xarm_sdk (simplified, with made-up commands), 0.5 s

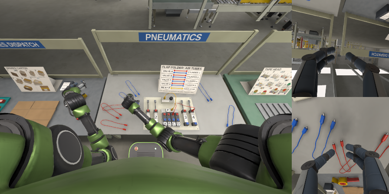R 497 158 115, 10 18 -98, -99 7 -9, 27, tips 0 -23 145, 12 21 146, -12 21 147. L 526 475 387, 91 14 -39, -17 99 -3, 27, tips 0 22 145, 12 -21 147, -12 -22 147. Base. Head 0 60. Camera 99 1 937, 50 0 -87, 0 -100 0
right.set_servo_cartesian([497.1, 158.0, 115.1, -174.7, 10.5, -92.9])
right.set_gripper_position(180)
right.move_thumb(0.0, -22.5, 145.4)
right.move_index(11.5, 21.2, 146.5)
right.move_middle(-11.5, 21.3, 146.8)
left.set_servo_cartesian([526.2, 475.2, 386.5, -176.1, 67.2, -166.8])
left.set_gripper_position(180)
left.move_thumb(0.0, 22.3, 145.3)
left.move_index(11.5, -21.3, 146.6)
left.move_middle(-11.5, -21.8, 147.0)
base.move(0.0, 0.0, 0.0)
head.move(0.1, 59.9)

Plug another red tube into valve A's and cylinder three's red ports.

right.set_servo_cartesian([502.2, 199.6, 51.6, -180.7, 0.4, -89.3])
right.set_gripper_position(182)
right.move_thumb(0.0, -23.0, 145.7)
right.move_index(11.5, 21.9, 147.1)
right.move_middle(-11.5, 22.0, 146.8)
left.set_servo_cartesian([542.8, 555.3, 414.7, -184.6, 69.5, -169.6])
left.set_gripper_position(183)
left.move_thumb(0.0, 22.4, 145.3)
left.move_index(11.5, -22.0, 146.5)
left.move_middle(-11.5, -22.0, 146.7)
base.move(0.0, -0.1, 0.0)
